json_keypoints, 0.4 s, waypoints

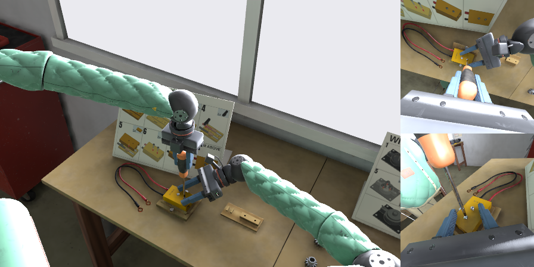R 581 -215 913, -39 83 -40, 91 42 0, 50. L 578 -218 1066, 0 -1 -100, -23 -97 1, 29. Base. Camera -182 -423 1858, 74 15 -65, 21 -98 1
{"right": {"points": [627.8, -314.5, 960.7, 549.9, -229.4, 912.7, 613.1, -200.0, 912.9]}, "left": {"points": [578.3, -217.0, 1185.6, 572.8, -241.6, 1065.8, 584.1, -193.8, 1065.5]}, "base": [0.0, 0.0, 0.000]}

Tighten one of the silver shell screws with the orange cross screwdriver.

{"right": {"points": [627.5, -313.9, 959.0, 549.8, -229.0, 910.3, 613.1, -199.7, 910.4]}, "left": {"points": [577.2, -220.0, 1185.7, 591.0, -233.7, 1065.7, 563.8, -205.0, 1065.8]}}
